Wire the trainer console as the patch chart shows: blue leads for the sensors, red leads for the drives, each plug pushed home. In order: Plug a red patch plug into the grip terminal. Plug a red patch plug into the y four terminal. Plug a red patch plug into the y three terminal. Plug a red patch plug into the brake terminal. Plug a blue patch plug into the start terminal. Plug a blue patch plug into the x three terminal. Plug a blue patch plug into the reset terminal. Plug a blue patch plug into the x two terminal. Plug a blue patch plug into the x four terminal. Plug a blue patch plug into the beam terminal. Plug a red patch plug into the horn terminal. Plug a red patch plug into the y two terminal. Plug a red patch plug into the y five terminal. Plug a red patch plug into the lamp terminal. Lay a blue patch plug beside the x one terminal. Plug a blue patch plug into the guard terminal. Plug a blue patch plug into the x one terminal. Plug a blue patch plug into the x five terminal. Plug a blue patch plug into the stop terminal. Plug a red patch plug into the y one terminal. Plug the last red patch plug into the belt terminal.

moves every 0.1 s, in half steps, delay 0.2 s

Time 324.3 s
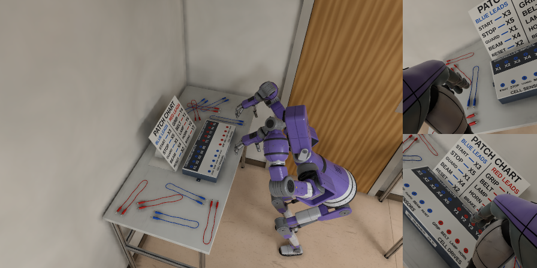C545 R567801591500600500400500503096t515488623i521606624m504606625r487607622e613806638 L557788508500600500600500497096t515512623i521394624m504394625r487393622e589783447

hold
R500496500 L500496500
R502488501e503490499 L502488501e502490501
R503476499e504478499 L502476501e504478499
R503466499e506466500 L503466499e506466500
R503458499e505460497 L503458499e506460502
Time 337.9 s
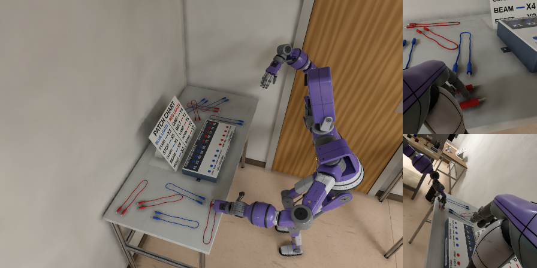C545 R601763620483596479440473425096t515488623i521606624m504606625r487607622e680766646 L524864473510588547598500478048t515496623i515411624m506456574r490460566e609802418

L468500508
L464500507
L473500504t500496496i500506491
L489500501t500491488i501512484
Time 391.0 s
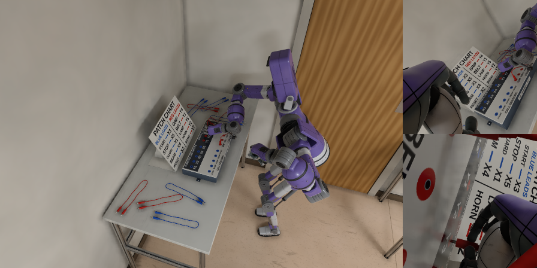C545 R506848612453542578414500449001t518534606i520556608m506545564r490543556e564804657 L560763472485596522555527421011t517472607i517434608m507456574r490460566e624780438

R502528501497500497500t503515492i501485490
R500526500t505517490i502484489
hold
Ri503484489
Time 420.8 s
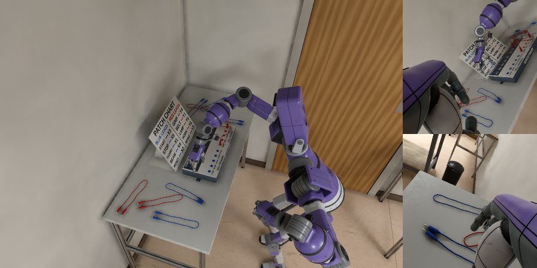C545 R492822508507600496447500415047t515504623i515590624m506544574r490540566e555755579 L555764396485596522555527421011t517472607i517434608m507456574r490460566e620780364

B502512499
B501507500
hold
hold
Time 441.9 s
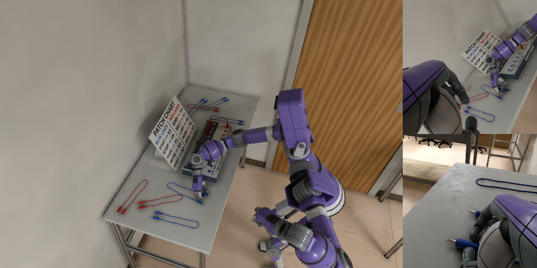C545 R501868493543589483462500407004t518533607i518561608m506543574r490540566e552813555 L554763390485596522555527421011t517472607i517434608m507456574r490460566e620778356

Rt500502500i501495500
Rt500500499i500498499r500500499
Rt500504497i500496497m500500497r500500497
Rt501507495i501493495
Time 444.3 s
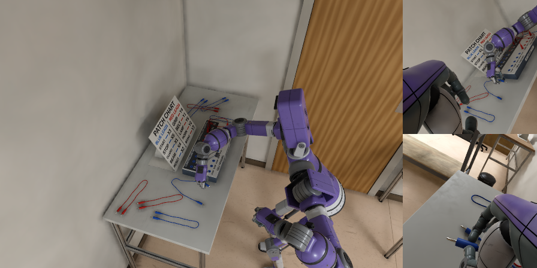C545 R502848497511599496470500405001t518535606i518556608m507544564r490542557e555804569 L554763390485596522555527421011t517472607i517434608m507456574r490460566e620778356

R514476539516482566500
R516482541513482568500
R516484541511484567500
R514488545507484566500m500500501
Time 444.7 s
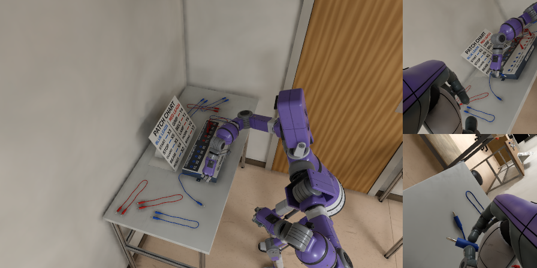C545 R503842504464593506482500402001t518535606i518556608m507545564r490542557e564801583 L554764390485596522555527421011t517472607i517434608m507456574r490460566e620778356

R513488549507484568500
R512488559505484567500
R511490567504484565500t500505497i501494496m500500499
R509504562501488547500t501506497i502493496r500501499
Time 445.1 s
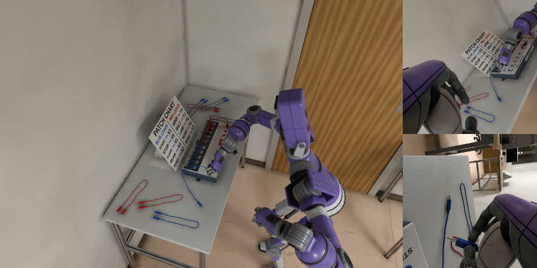C545 R504838514425566504494500400001t518535606i518556608m507544564r490542557e580802595 L554764390485596522555527421011t517472607i517434608m507456574r490460566e620778356

R507522549500492525500t501507497i502492496
R503532528501498511500t501508496i502492495
R498532512t500506498i500494497m500501499
R497520501t500504498i500496497
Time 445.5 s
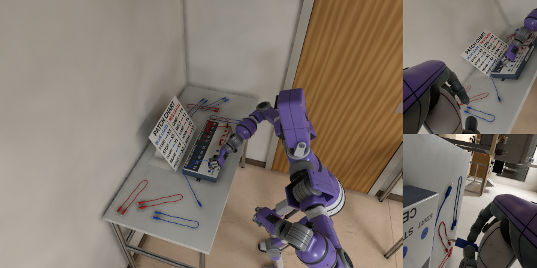C545 R505838525409542498502500400001t518535606i520556608m507544563r490543556e596801602 L554763390485596522555527421011t517472607i517434608m507456574r490460566e620778356

Rm500500501r500500501
R500500500r500499501
hold
hold
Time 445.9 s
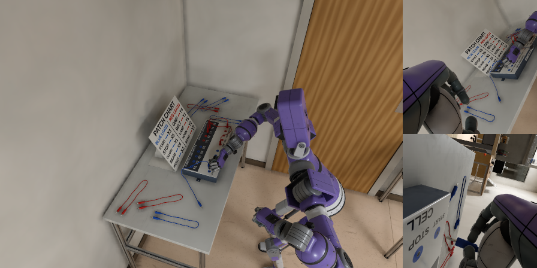C545 R505842525409541499501500400001t518534606i519556608m507545563r490543556e598803602 L554763390485596522555527421011t517472607i517434608m507456574r490460566e620778356

R500506500
R502510501
R503512499
R503512499
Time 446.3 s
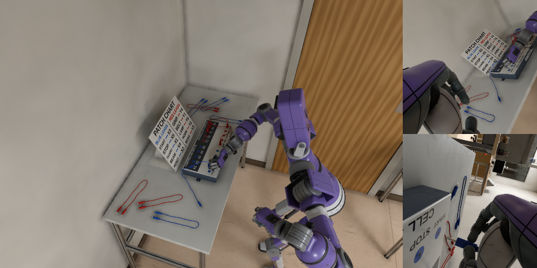C545 R505842525409542499501500400001t518534606i519556608m507545564r490542557e598803601 L554763390485596522555527421011t517472607i517434608m507456574r490460566e620778356

R501512498
R501512498
R501510498
R501508498
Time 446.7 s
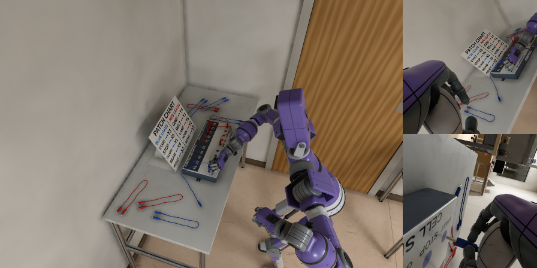C545 R505845525409542499501500400001t518534606i519556608m507545564r490542557e598805601 L554763390485596522555527421011t517472607i517434608m507456574r490460566e620778356

R503506499
R504506499
R504506499
hold
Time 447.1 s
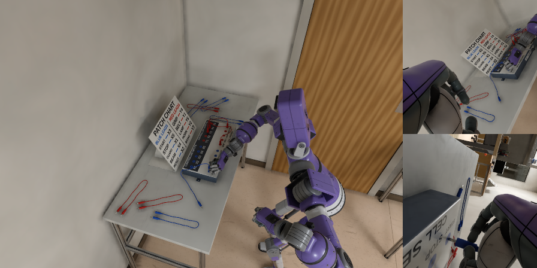C545 R506846525409542499501500400001t518534606i519556608m507545564r490542557e599806600 L554763390485596522555527421011t517472607i517434608m507456574r490460566e620778356

R500506500t501505498i500495497
Rt501506498i500494497
Rt501507497i501493496m500500499r500501499
Ri502492496
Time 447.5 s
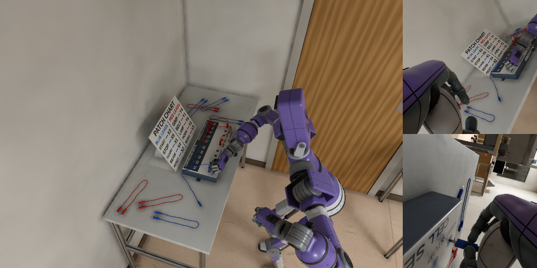C545 R506847525409541499501500400001t517534606i519556608m507545564r490542557e599807600 L554763390485596522555527421011t517472607i517434608m507456574r490460566e620778356

Rt502508496i502491495
R500504500t502512494i502488493
R500510500t503517490i503484489
R499518502
R499524502t503518490i502483488
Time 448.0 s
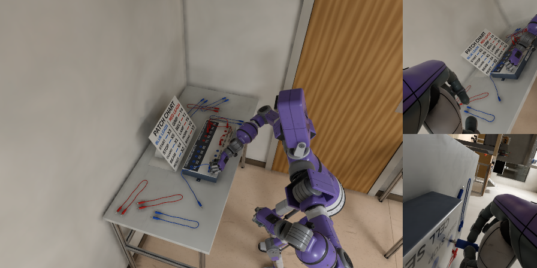C545 R506847525409541499501500400001t518534606i520556608m507545563r490543556e599807600 L554763390485596522555527421011t517472607i517434608m507456574r490460566e620778356

R500524500
R502526501
R502524501
hold
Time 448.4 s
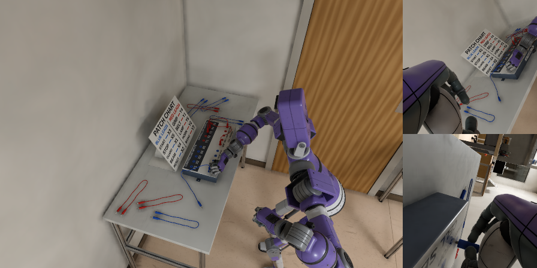C545 R506850525409541499501500400001t516535606i519556608m507545563r490543556e599809599 L554763390485596522555527421011t517472607i517434608m507456574r490460566e620778356

hold
hold
R501508498500500500500t504511495i502489493
R501498498t501502499i501498499
R507490498t500499500i500501500
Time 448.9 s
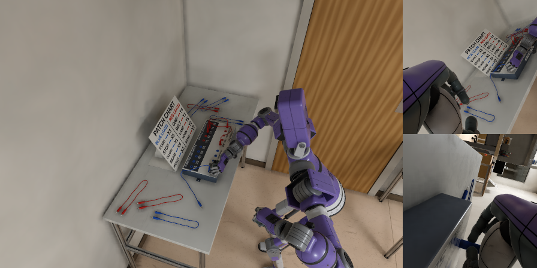C545 R506851525409541499501500400000t514535606i518556609m507545563r490543556e600810599 L554764390485596522555527421011t517472607i517434608m507456574r490460566e620778356

R516480497t500498500i500502500
R520462498t499498500i499503500
R519446500t499497500i499503500
R510428501t500494500i499508499m500499503r500499503
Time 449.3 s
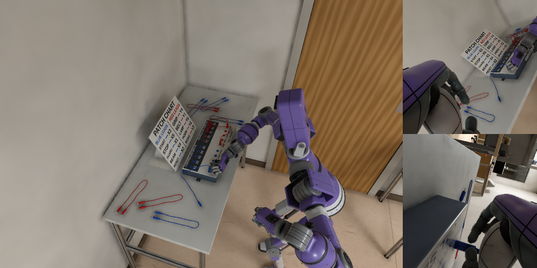C545 R508848524409541499501500400003t515533606i518557609m507545563r490543556e601809600 L554763390485596522555527421011t517472607i517434608m507456574r490460566e620778356

R500420500497502497500t502496500m500499507r500499505
R482416496485510482500t503499500i500504499m500498507r500499505
R467424493470518463500i500501500m500500506r500499505
R461432485462522449500m500500504r500499504
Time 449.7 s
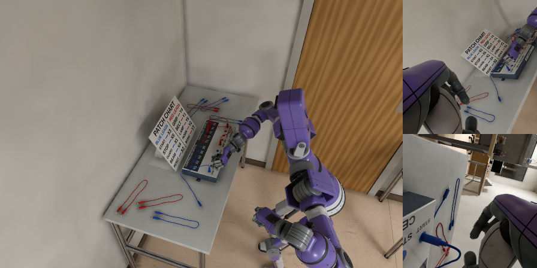C545 R509834525409542499500498400011t515528606i517565608m507543568r490542560e601800603 L554763390485596522555527421011t517472607i517434608m507456574r490460566e620778356

R462442476460524444500t501500500m500501503r500498504
R467460466460524444500
R467474459460524442500
R469488454463524441500e428506463
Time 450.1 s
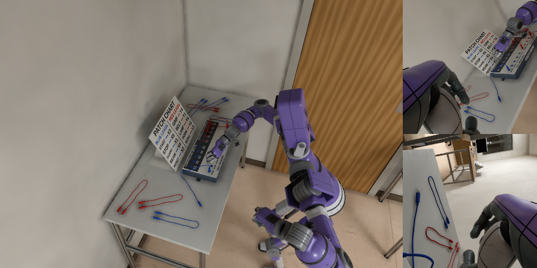C545 R503822521429571497479476405010t517529606i518565608m507544573r490540565e591795602 L554763390485596522555527421011t517472607i517434608m507456574r490460566e620778356

R467492449464524439500e424508455
R467496442465524440500e425510447
R468498439470526439500
R467504434472526438500
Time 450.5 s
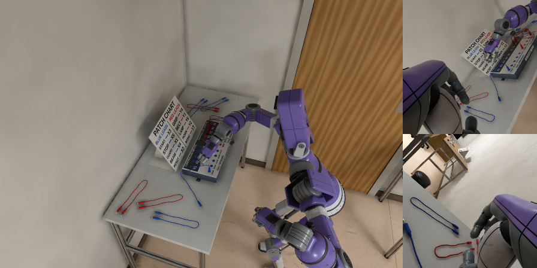C545 R497820509468593483448468421011t517529606i518565608m507544574r490540566e572797591 L554763390485596522555527421011t517472607i517434608m507456574r490460566e620779356

R467518434474528439500
R466552438479528444500
R468586445483526450500
R473612455486522459500
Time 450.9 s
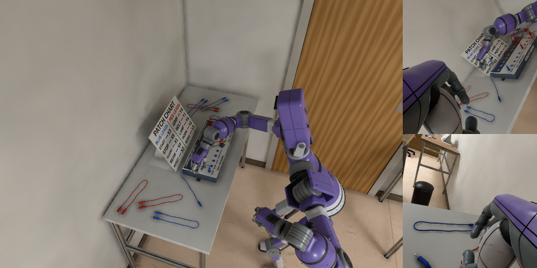C545 R492822497501595470426481436011t517529606i518565608m507544574r490540566e561799581 L554763390485596522555527421011t517472607i517434608m507456574r490460566e620779356

R478618465491520470500
R486608478496514482500e498538463
R493588489499508491500
R497566497
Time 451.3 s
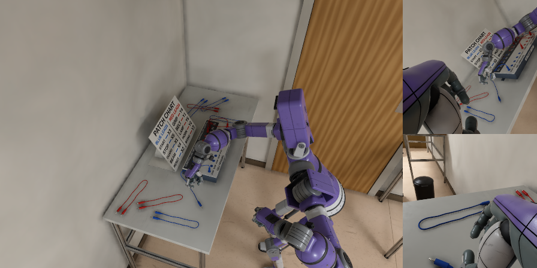C545 R488844487522589460414498449011t517529606i518565608m507544574r490540566e555808568 L554764390485596522555527421011t517472607i517434608m507456574r490460566e620779356

R498544499
R499520502499500502500
R500506500
hold
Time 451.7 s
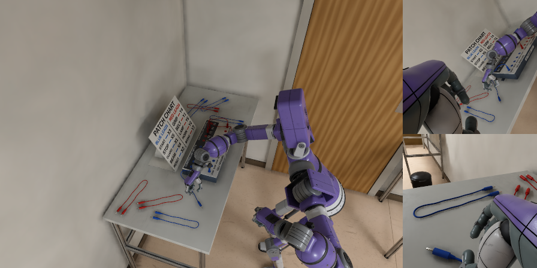C545 R487856487523588459413500451011t517529606i518565608m507544574r490540566e556813564 L554763390485596522555527421011t517472607i517434608m507456574r490460566e620778356

hold
R510502484
R517506468
R525514456
R525524458
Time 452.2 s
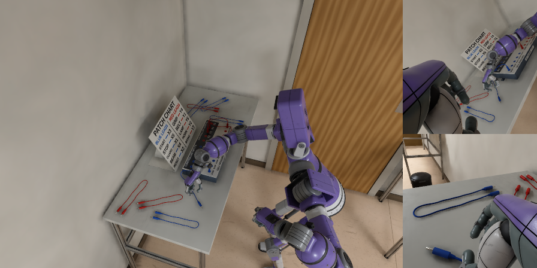C545 R488856486523588459413500451011t517529606i518565608m507544574r490540566e556813564 L554763390485596522555527421011t517472607i517434608m507456574r490460566e620778356

R518538470502500501500
R510548484
R502544494
R501530498
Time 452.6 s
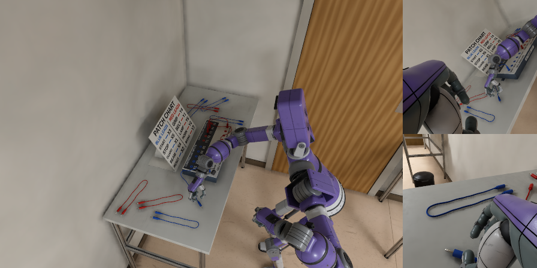C545 R492861478523588459413500451011t517529606i518565608m507544574r490540566e557816561 L554763390485596522555527421011t517472607i517434608m507456574r490460566e620778356

R500518500
R500512500
R498506499
hold
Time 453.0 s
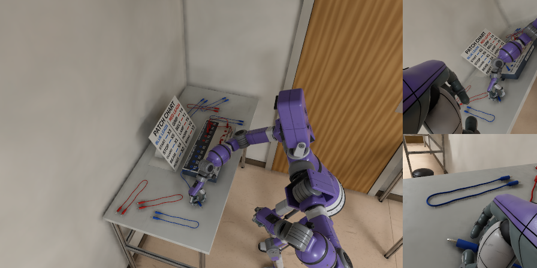C545 R493868477523589460413500451011t517529606i518565608m507544574r490540566e558819559 L554763390485596522555527421011t517472607i517434608m507456574r490460566e620778356

hold
hold
Rt500505500i500495500
hold
Ri501495500
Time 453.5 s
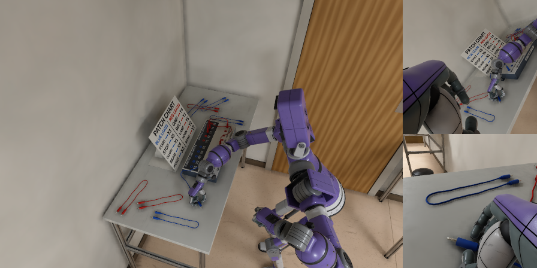C545 R492869477523589460413500451010t517529606i518565608m507544574r490540566e558820558 L554763390485596522555527421011t517472607i517434608m507456574r490460566e620778356

Ri501495500
Rt500501500i501495500
Rt500501500i500495500
Rt500499499i500499499
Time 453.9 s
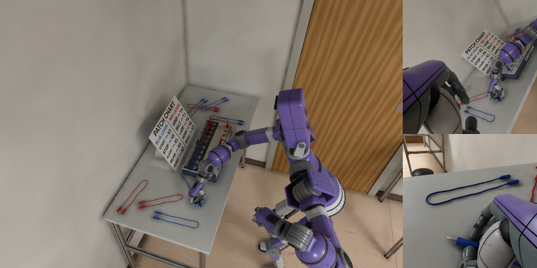C545 R492869477523589460413500451002t517534606i519559608m507544574r490540566e558820558 L554763390485596522555527421011t517472607i517434608m507456574r490460566e620778356

Rt500502498i500497498r500500499
Rt501506496i501494496m500500497r500500497
Rt501508496i501493496
Rm500500497r500500497
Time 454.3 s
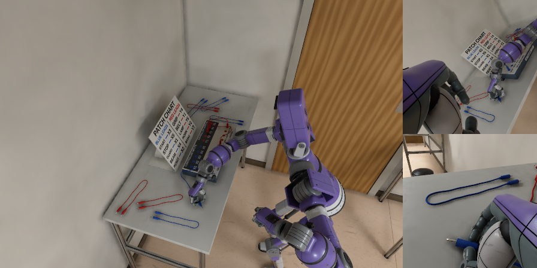C545 R492869477523589460413500451001t517534606i519556608m507544573r490540565e558820558 L554763390485596522555527421011t517472607i517434608m507456574r490460566e620778356

Rt501508497i502492496m500500497r500500497
Rt500505498i501494497m500500497
Rt500503499i501496498m500500497r500500497
Rm500500497r500501497
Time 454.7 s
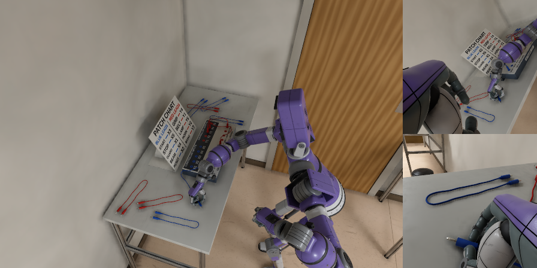C545 R492869477523589460413500451000t518535606i519556608m507544569r490540561e558820558 L554763390485596522555527421011t517472607i517434608m507456574r490460566e620778356

Rm500500497
Rr500501499
hold
Rm500501499r500502499
R500496500
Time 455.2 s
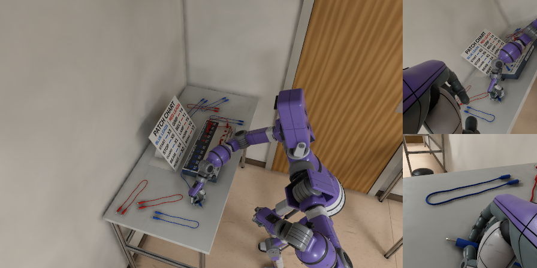C545 R492869477523589460413500451001t518535606i519556608m507544565r490541558e558820558 L554763390485596522555527421011t517472607i517434608m507456574r490460566e620778356

R500490500i500495498m500501499
R502476501r500500499e494486511
R503460499t500504498m500500499
R502440501502500501500i501495497r500500499
R499424502505498504500
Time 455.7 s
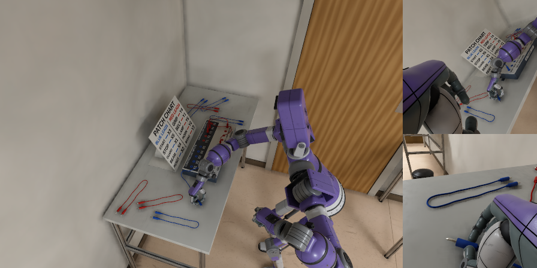C545 R493865477523589460413500451001t518534606i519556608m507545564r490543556e557819559 L554764390485596522555527421011t517472607i517434608m507456574r490460566e620778356

R499404504512494508500t500505498
R500380506521490513500t500506497i501494496
R500372513530488517500t501507497i502493496e465418509
R499372523535486520500i502492495e466408507
